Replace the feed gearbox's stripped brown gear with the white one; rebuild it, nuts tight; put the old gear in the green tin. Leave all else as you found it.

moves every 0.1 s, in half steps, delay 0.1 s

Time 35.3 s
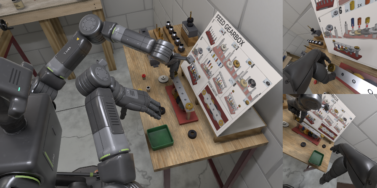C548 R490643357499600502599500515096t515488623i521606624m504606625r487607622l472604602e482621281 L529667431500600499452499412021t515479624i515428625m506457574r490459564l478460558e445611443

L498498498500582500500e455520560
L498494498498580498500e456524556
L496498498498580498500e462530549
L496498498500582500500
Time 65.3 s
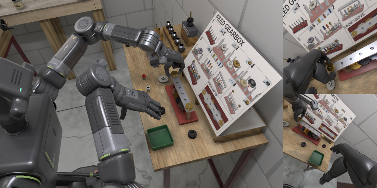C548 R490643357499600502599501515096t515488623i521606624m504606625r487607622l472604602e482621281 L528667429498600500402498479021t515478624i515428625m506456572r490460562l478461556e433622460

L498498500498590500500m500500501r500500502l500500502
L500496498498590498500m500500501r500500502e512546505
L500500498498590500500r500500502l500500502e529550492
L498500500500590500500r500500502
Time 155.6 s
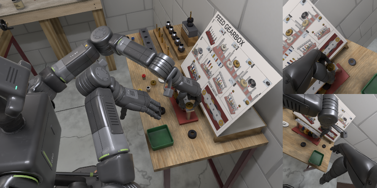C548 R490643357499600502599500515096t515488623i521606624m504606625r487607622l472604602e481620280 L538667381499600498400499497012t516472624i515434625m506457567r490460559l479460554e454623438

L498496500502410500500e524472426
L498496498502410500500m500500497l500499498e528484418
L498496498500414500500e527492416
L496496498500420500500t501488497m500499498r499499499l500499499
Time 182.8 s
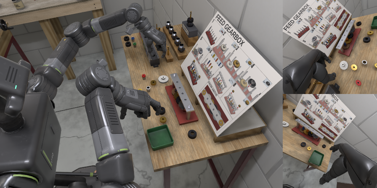C548 R490643357499600502599500515096t515488623i523605624m506606625r490540570l479538562e481620280 L509659454499600499407499538024t515480624i515426625m506456574r490460566l479461559e413634473

R509502513t500512501i501488500m500488500e492478505
R516502521t500512500i501490500m500488500e491474511
R526506530500498500500t500512500i500490500m500488500e491474517
R535506539t500506500i500496500m500489500e488468525
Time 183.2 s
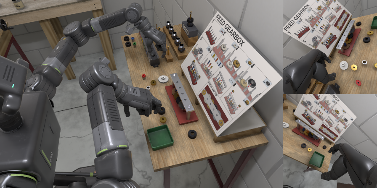C548 R492643360499600502599500515074t515502624i524589626m506592625r490540566l478539560e480616281 L509659454499600499407499538024t515480624i515426625m506456574r490460566l479461559e413633473

R540504545t500505500i500496500m500495500e489470533
R544510547t500501500i500499500m501500500
R546506550502498498500t500513499i499493499m500495499r500501499l501500499
R546510552t500502500i500499500m500499500r500501500l501500500
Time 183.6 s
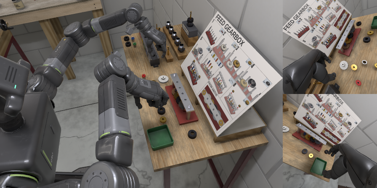C548 R500645370499600502599501516058t515509624i524582626m506583625r490540566l478539560e478611288 L509659454499600499407499538024t515480624i515426625m506456574r490460566l479461559e413633473

R548510554t500508500i500496500m500495500
R549510556502498500500t500497500i500502500m500501500r500500501
R546510554t500497500i500502500
R544510555500498498500
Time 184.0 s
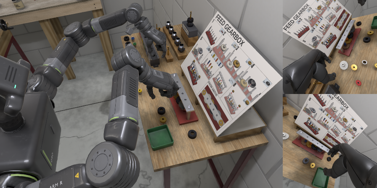C548 R511648382498600502598501517047t515516624i523579625m506579625r490541566l479539560e478614300 L509659454499600499407499538024t515480624i515426625m506456574r490460566l479461559e413633473

R544512553
R544512553502498498500
R544512553
R544512553502498498500
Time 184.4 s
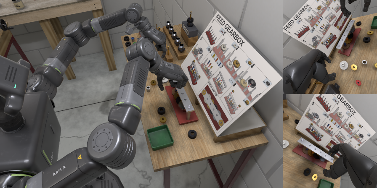C548 R521651395499600502598501519054t515513624i524581625m506581625r490540566l479539560e475617315 L509659454499600499407499538024t515480624i515426625m506456574r490460566l479461559e413633473

R540518543
R522516522
hold
hold
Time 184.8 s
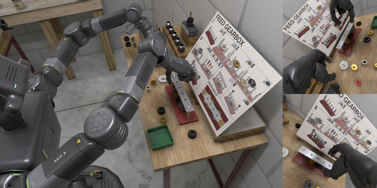C548 R528654404499600502598501520054t515513624i524581625m506581625r490540566l479539560e469621329 L509659454499600499407499538024t515480624i515426625m506456574r490460566l479461559e413633473

hold
hold
hold
hold
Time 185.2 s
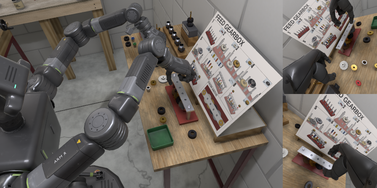C548 R528654404499600502598500520054t515513624i524581625m506581625r490540566l479539560e469622329 L509659454499600499407499538024t515480624i515426625m506456574r490460566l479461559e413633473

hold
R494496494
hold
R496496494
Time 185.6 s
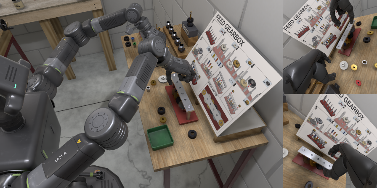C548 R528654404499600502598500519054t515513624i524581625m506581625r490540566l479539560e469621329 L509659454499600499407499538024t515480624i515426625m506456574r490460566l479461559e413633473

hold
hold
hold
R494498494 B501501500
R489498489 B504503500
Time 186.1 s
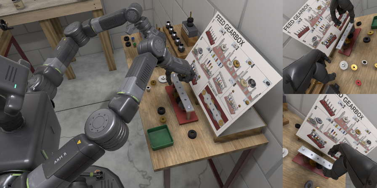C548 R528654404499600502598500519054t515513624i524581625m506581625r490540566l479539560e469621328 L509659454499600499407499538024t515480624i515426625m506456574r490460566l479461559e413633473

R489498485 B506505500
R487498483 B508507500
R482498481 B510509500
R478496478 B511509500
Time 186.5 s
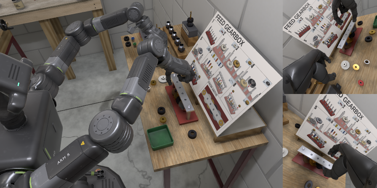C548 R528654404500600502598500519054t515513624i524581625m506581625r490540566l479539560e474621326 L511659456499600499407499538024t515480624i515426625m506456574r490460566l479461559e415633475

R478498476 B510509500
R480496476 B509508500
R482494479 B509507500
R485496485 B507506500
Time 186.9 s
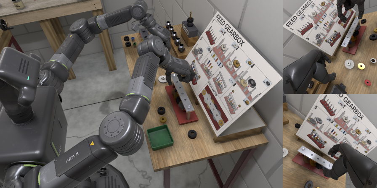C548 R528654404500600502598500519054t515513624i524581625m506581625r490540566l479539560e481619323 L515659460499600499407499538024t515480624i515426625m506456574r490460566l479461559e419633479

R491498489 B505504500
R494498494
hold
hold
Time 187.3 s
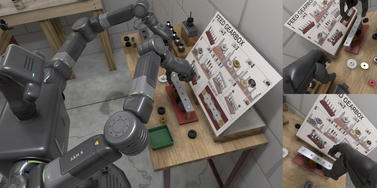C548 R528654404500600502598500520054t515513624i524581625m506581625r490540566l479539560e484618322 L517659463499600499407499538024t515480624i515426625m506456574r490460566l479461559e421633482

hold
hold
hold
hold
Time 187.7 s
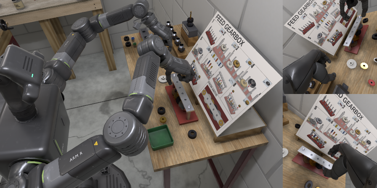C548 R528654404499600503598500519054t515513624i524581625m506581625r490540566l479539560e483618322 L517659462499600499407499538024t515480624i515426625m506456574r490460566l479461559e421633481

hold
R500502498
R504508500
R508516505
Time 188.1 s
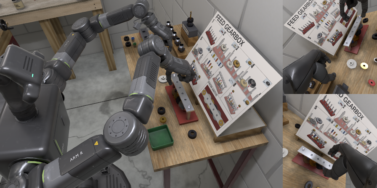C548 R528655404499600502598500519054t515513624i524581625m506581625r490540566l479539560e484619323 L517659462499600499407499538024t515480624i515426625m506456574r490460566l479461559e421633481

R511522507
R511526507
R508528503500498500500
R504530500
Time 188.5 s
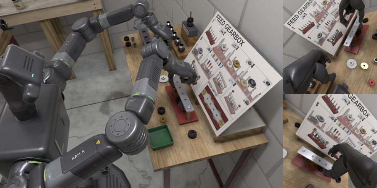C548 R531659406499600502598500520054t515513624i524581625m506581625r490540566l479539560e484622325 L517659462499600499407499538024t515480624i515426625m506456574r490460566l479461559e421633481

R502528498
R500522496
R498514496
hold
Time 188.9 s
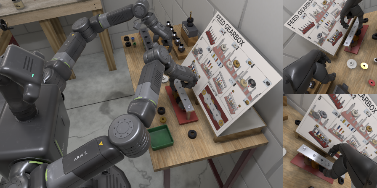C548 R532666406499600502598500520054t515513624i524581625m506581625r490540566l479539560e485625325 L517659462499600499407499538024t515480624i515426625m506456574r490460566l479461559e421633481

R498500498
hold
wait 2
R498502498t500506500i500495500m500495500
R498506498
